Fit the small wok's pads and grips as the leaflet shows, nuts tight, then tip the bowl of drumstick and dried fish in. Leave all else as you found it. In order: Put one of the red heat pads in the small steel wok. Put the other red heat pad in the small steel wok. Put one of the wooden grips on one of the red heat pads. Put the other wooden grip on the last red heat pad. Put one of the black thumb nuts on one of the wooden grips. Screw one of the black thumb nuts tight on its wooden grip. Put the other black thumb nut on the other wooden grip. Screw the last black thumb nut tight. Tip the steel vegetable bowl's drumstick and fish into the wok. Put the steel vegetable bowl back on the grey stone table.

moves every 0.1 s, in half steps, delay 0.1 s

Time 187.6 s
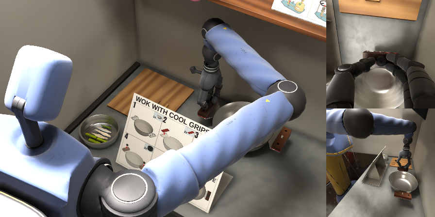C547 R540858592499600499550501587027t500474676i515524678m485524678e582757495

R497496499500444500500
R497498499500440500500
R497496499500440500500
R499496498500440500500
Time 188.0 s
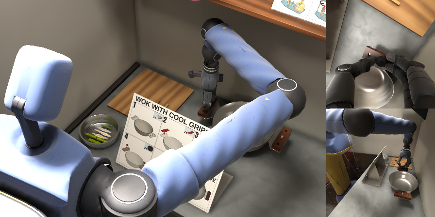C547 R540858592499600499513501599027t500474676i515524678m485524678e582756495

R499496498500440500500
R497496499500440500500
R497496499500440500500
R497498499500440500500
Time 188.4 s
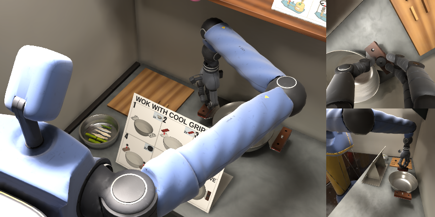C547 R540858592500600499467501594027t500474676i515524678m485524678e582754496

R497498499500440500500
R497496499500440500500
R497496499500440500500
R499496498500440500500
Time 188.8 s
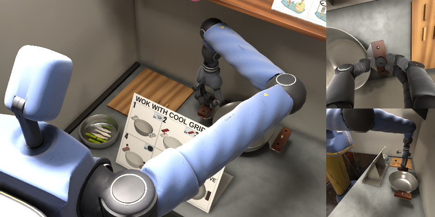C547 R540858592500600499424501565027t500474676i515524678m485524678e582751496

R499498498500440500500
R497498499500440500500
R496498500500440500500
R497496499500440500500
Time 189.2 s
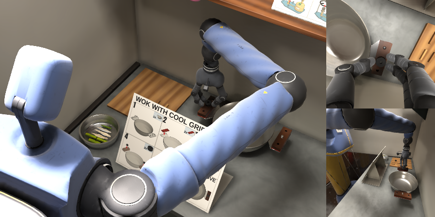C547 R540858592500600499403501524027t500474676i515524678m485524678e581749497

R497496499501440502500
R497496499501442502500
R497496499500440500500
R497496499500440500500
